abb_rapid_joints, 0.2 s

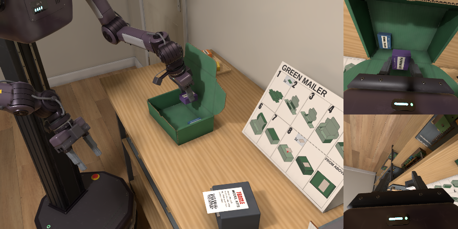R joints 36 73 -81 122 -14 -48 98, 432 -255 140, 58 0 -82, 0 100 0, 60. L joints 15 12 -19 87 -24 -93 98, 533 206 119, 17 26 -95, -85 53 0, 45. Torso joints 929. Base. Camera 1059 -793 860, -42 69 -59, 88 48 -6
T_ROB_R: MoveAbsJ [36.2,73.3,-80.9,121.6,-14.2,-47.9,97.8], vmax, fine, tool0;
T_ROB_R: g_MoveTo 59.9;
T_ROB_L: MoveAbsJ [15.1,12.5,-18.9,87.2,-23.6,-92.7,98.0], vmax, fine, tool0;
T_ROB_L: g_MoveTo 44.5;
Set_torso [928.5];
Set_base [0.0,0.0,0.0];

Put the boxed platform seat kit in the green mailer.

T_ROB_R: MoveAbsJ [36.2,73.1,-80.8,121.3,-14.4,-47.7,97.9], vmax, fine, tool0;
T_ROB_L: MoveAbsJ [15.2,12.3,-18.9,86.8,-23.6,-92.6,97.9], vmax, fine, tool0;
T_ROB_L: g_MoveTo 39.8;
Set_base [0.0,-0.1,0.0];
